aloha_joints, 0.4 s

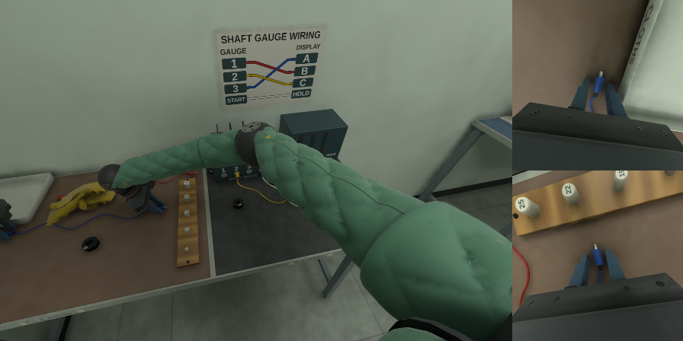R joints 76 -9 -107 64 -103 95 -13, 739 239 15, 0 -43 -90, -100 1 0, 30. L joints 61 70 -82 77 76 -69 100, 739 751 15, 1 14 -99, 100 -1 0, 30. Torso joints 822. Base. Camera 145 -8 734, 69 -16 -70, -22 -98 1
[1.064, 1.222, -1.440, 1.344, 1.326, -1.203, 1.749, 0.27, 1.322, -0.152, -1.867, 1.118, -1.795, 1.659, -0.218, 0.27, 0.822, 0.000, 0.000, 0.000]

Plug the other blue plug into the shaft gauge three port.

[1.064, 1.222, -1.439, 1.343, 1.327, -1.204, 1.746, 0.22, 1.319, -0.152, -1.869, 1.117, -1.796, 1.658, -0.218, 0.23, 0.822, 0.000, 0.000, 0.000]
